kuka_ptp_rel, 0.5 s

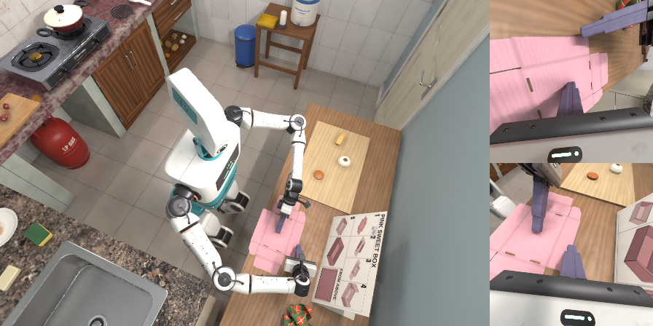R joints 69 31 -77 55 -60 76 -88, 549 -103 36, -15 69 -70, 98 21 0, 0. L joints 77 30 -101 99 -87 36 64, 431 -58 16, 2 -65 -76, 2 -76 65, 0. Torso joints 316. Base. Camera 424 -457 1356, -20 44 -87, 91 42 0

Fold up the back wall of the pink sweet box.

R: PTP_REL {A1 -1.11, A2 -3.97, A3 0.03, A4 -7.25, A5 -0.19, A6 0.45, A7 -3.98}
L: PTP_REL {A1 -0.07, A2 0.02, A3 0.04, A4 -0.12, A5 0.16, A6 0.01, A7 -0.22}
